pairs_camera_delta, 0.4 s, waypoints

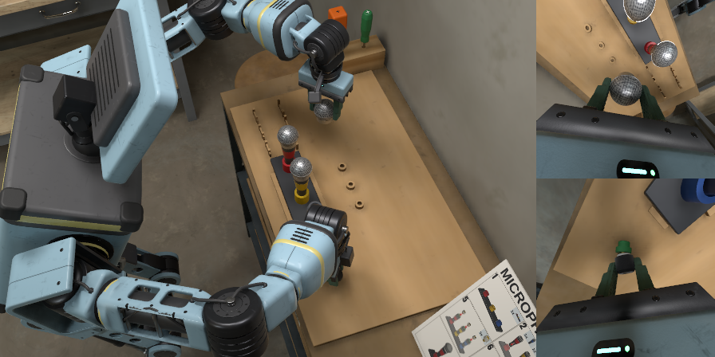R 152 214 1339, 19 59 78, 34 -79 52, 30. L 131 -159 1372, 7 55 83, -85 -41 34, 50. Base. Camera 1291, -6 -56 -83

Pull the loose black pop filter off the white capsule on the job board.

R: position x=-8 y=-2 z=-1 rotation rx=-4.4 ry=+8.8 rz=-9.0 grip=-5 | L: position x=+0 y=+0 z=+0 grip=-10
